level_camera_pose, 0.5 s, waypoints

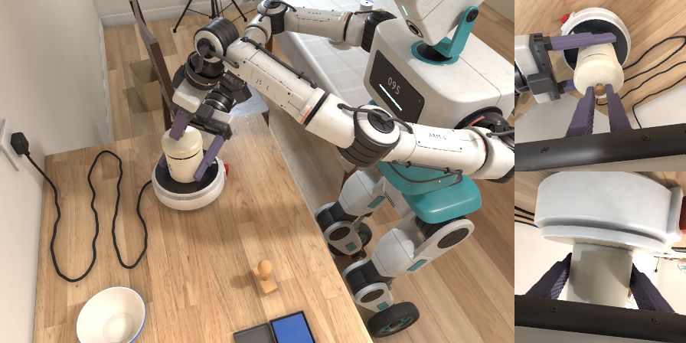R -181 691 625, -43 30 -85, 89 0 -45, 86. L -173 587 645, -40 91 13, -31 0 -95, 19. Camera 1689, 0 75 66, 100 0 0
R455673406457530415589500455086 L457647411460591513469500405019

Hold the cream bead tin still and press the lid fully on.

R455673406457530415589500455073 L457650412460590513469500405008
